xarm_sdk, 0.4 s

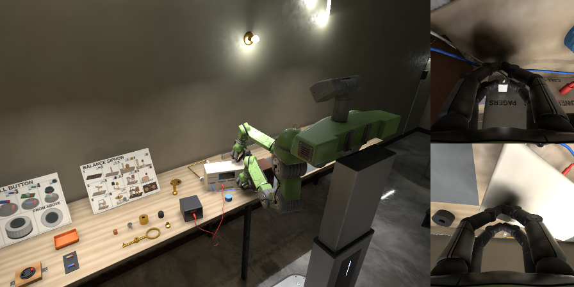R 703 18 169, 26 5 -96, -18 98 0, 0, tips 18 -5 145, 18 4 145, -18 5 146, -18 -5 146. L 567 52 37, 35 -8 -93, 28 96 2, 0, tips 18 4 145, 18 -6 146, -18 -12 145, -18 16 146. Base. Camera -576 934 1085, 77 -45 -45, -51 -86 -1
right.set_servo_cartesian([703.0, 18.3, 168.9, -179.9, 15.6, -169.7])
right.set_gripper_position(0)
right.move_thumb(18.0, -5.1, 145.3)
right.move_index(18.4, 4.1, 145.4)
right.move_middle(-18.4, 5.0, 145.6)
right.move_ring(-18.4, -4.6, 145.7)
left.set_servo_cartesian([566.5, 52.3, 37.3, 178.7, 21.0, 163.0])
left.set_gripper_position(0)
left.move_thumb(18.4, 3.7, 145.0)
left.move_index(18.4, -5.8, 145.6)
left.move_middle(-18.4, -11.7, 145.3)
left.move_ring(-18.4, 15.6, 145.7)
base.move(0.0, 0.0, 0.0)

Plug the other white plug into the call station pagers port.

right.set_servo_cartesian([699.6, 16.7, 148.5, -180.0, 14.9, -169.7])
right.move_thumb(18.7, 16.5, 133.2)
right.move_index(18.4, -27.8, 124.3)
right.move_middle(-18.4, -25.8, 125.2)
right.move_ring(-18.4, 26.2, 125.2)
left.set_servo_cartesian([571.3, 51.3, 34.6, 178.8, 21.0, 163.0])
left.move_thumb(18.4, -16.1, 133.3)
left.move_index(18.4, 24.2, 125.6)
left.move_middle(-18.4, 18.8, 127.5)
left.move_ring(-18.4, -16.3, 128.5)
base.move(0.0, -0.2, 0.0)
